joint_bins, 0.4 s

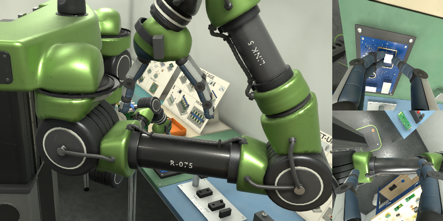R joints 16 85 132 -1 109 -8, 234 -247 1433, 11 8 -99, 98 -19 9, 126, tips 0 -74 146, 12 74 147, -12 74 147. L joints 64 -5 123 21 -83 150, 282 548 887, 0 0 -100, 86 51 0, 13, tips 0 17 146, 12 -13 147, -12 -13 147. Torso joints 619. Base. Camera 194 -786 1661, 7 91 -40, 100 -5 6

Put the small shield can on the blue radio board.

128 128 128 128 128 128 255 128 128 128 128 128 128 128 128 128 128 128 129 128 127 129 38 128 135 129 128 121 130 128 121 129 128 128 128 128
